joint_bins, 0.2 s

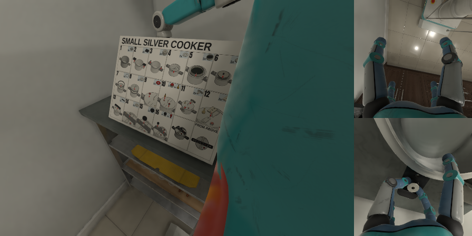R joints 59 71 -74 51 100 -73 -78, 494 -604 92, 1 0 -100, 36 93 0, 16, tips 0 -15 123, 77 0 121, 0 15 123, -76 0 122. L joints 63 82 -69 140 -95 80 -48, 299 298 168, 0 0 -100, -50 -87 0, 126, tips 0 73 123, 73 0 123, 0 -73 123, -73 0 123. Torso joints 506. Base. Head -60 38. Camera 119 -74 292, 39 -68 -61, -87 -50 0

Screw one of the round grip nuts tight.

128 128 128 128 128 128 128 37 128 112 134 136 128 124 128 149 138 121 128 124 128 128 128 128 128 128 128 255 128 128 128 128 128 128 128 128 128 128 128 128 128 128 128 128 128 128
